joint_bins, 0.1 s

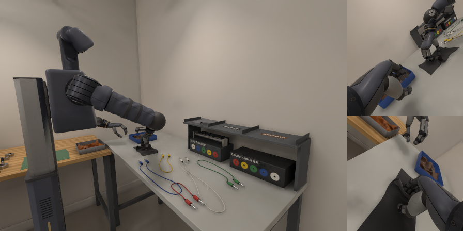R joints 62 11 -92 77 82 -43 -29, 469 111 15, -1 0 -100, 2 100 0, 39, tips 15 21 124, 21 73 125, 4 76 125, -13 72 122, -27 75 109. L joints -56 67 16 120 8 6 49, 386 328 87, 41 -28 -86, -79 36 -50, 25, tips 15 -27 124, 21 -67 125, 4 -67 126, -13 -67 121, -28 -70 109. Torso joints 780. Base. Camera -33 -955 432, 58 80 -15, 81 -59 -2

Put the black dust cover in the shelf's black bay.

128 128 128 128 128 128 128 76 128 129 128 128 127 128 128 127 128 128 127 128 128 127 128 128 128 128 128 128 128 128 66 128 128 128 128 128 128 128 128 128 128 128 128 128 128 128 128 128 128 128
